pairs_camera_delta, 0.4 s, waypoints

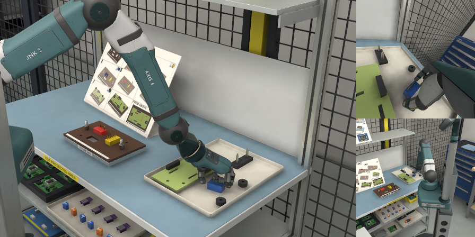R 106 179 1341, 2 70 71, 98 14 -16, 37, tips 15 11 124, 15 82 126, 7 43 74. Base. Camera 1608, 1 -91 -42

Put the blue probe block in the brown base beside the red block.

position x=-2 y=+2 z=-1 rotation rx=+19.8 ry=+19.6 rz=+1.6 grip=+1 thumb thumb_x=+0 thumb_y=+0 thumb_z=+0 index index_x=+0 index_y=+0 index_z=+0 middle middle_x=+0 middle_y=+0 middle_z=-1 | base forward=+0 left=+0 turn_left=+0.0
